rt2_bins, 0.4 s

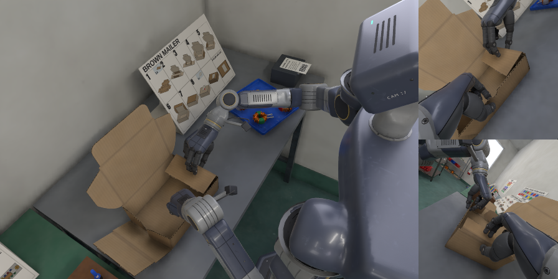R 474 -24 81, 8 42 -91, 15 89 42, 25, tips 16 26 124, 24 67 126, 7 65 124, -10 40 66, -21 39 60. L 421 120 60, 5 -3 -100, -90 44 -6, 0, tips 16 -32 123, 18 -46 122, 6 -43 69, -10 -40 61, -21 -40 56. Base. Camera 105 477 922, 35 -56 -75, -88 -47 -6

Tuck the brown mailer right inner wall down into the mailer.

0 127 129 123 110 131 125 229 128 128 128 128 128 128 128 130 129 128 128 128 128 128 128 126 129 128 128 128 127 255 127 125 128 128 131 127 128 128 125 128 128 126 128 128 126 128 128 128
